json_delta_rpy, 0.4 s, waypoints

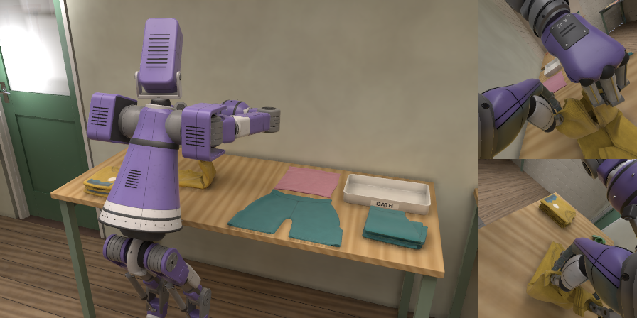R 404 29 160, 2 -20 -98, -9 98 -20, 2, tips 16 40 123, 22 57 125, 4 58 125, -13 54 122. L 512 37 161, 2 -20 -98, -9 98 -20, 1, tips 16 -42 122, 21 -58 125, 4 -59 124, -12 -55 122. Base. Camera -1122 -771 879, 85 34 -39, 37 -93 -1

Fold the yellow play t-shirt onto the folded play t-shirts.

{"right": {"position": {"x": -3.9, "y": 46.1, "z": -10.1}, "rotation": {"roll": -3.5, "pitch": -0.3, "yaw": 0.0}, "grip": 0.00, "thumb": {"thumb_x": 0.7, "thumb_y": 10.9, "thumb_z": -4.4}, "index": {"index_x": -1.2, "index_y": -7.0, "index_z": -2.6}, "middle": {"middle_x": 0.4, "middle_y": -3.1, "middle_z": -1.1}, "ring": {"ring_x": 0.1, "ring_y": 0.5, "ring_z": -0.4}}, "left": {"position": {"x": -4.2, "y": 46.4, "z": -11.2}, "rotation": {"roll": -3.7, "pitch": -0.3, "yaw": 0.1}, "grip": 0.00, "thumb": {"thumb_x": 0.7, "thumb_y": -8.6, "thumb_z": -3.2}, "index": {"index_x": -0.5, "index_y": 7.7, "index_z": -3.1}, "middle": {"middle_x": 0.2, "middle_y": 2.0, "middle_z": -1.0}, "ring": {"ring_x": 0.0, "ring_y": -0.2, "ring_z": -0.1}}, "base": {"forward": -0.1, "left": 0.0, "turn_left": 0.0}}
